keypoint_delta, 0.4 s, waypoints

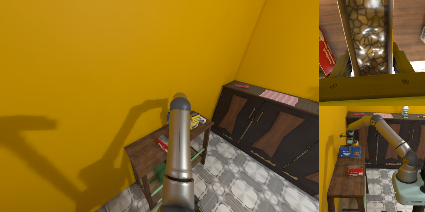R 157 648 734, 0 100 0, 80 0 60, 54. Base. Camera 1536, 0 55 84, 100 0 0

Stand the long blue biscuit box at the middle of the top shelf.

R498544499505500504495500497 B500500500
